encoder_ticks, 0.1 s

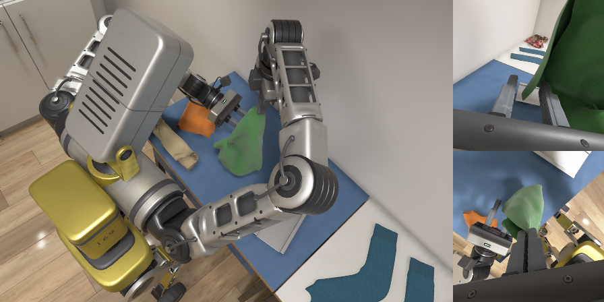R joints 153 27 -122 89 -37 97 89, 380 -140 1202, 0 0 -100, -64 -77 0, 2. L joints 95 33 -106 110 -134 -5 43, 428 -102 1035, 17 -97 -18, -99 -17 0, 31. Torso joints 369. Base. Camera -84 -361 1789, 45 28 -85, 67 -73 11
3791,2359,657,3063,1621,3150,3055,2,3132,2421,842,3301,520,1992,2542,31,369,0,0,2048

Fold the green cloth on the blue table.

3791,2360,656,3062,1621,3150,3055,5,3132,2421,842,3301,520,1992,2541,31,369,0,0,2048
